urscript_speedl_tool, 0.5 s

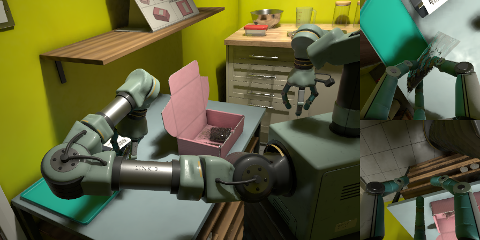R 376 470 893, -1 100 0, -97 -1 -22, 47, tips 0 -32 146, 27 16 146, -27 16 146. L -209 487 709, -37 93 8, 53 13 84, 33, tips 0 31 146, 9 -6 148, -27 -18 146. Base. Camera 1413, -4 48 88, 100 8 0

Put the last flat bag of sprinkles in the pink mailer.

speedl(in_tool([-0.001, 0.000, 0.000, 0.00, 0.00, 0.00]), a=5) # right
rq_move(171) # right
set_thumb([0.000, 0.000, 0.000]) # right
set_index([0.000, 0.000, 0.000]) # right
set_middle([0.000, 0.000, 0.000]) # right
speedl(in_tool([0.038, 0.037, 0.009, -0.05, 0.02, 0.10]), a=5) # left
rq_move(221) # left
set_thumb([0.000, 0.000, 0.000]) # left
set_index([0.000, 0.000, 0.000]) # left
set_middle([0.000, 0.000, 0.000]) # left
set_base([0.002, -0.041, 0.114])
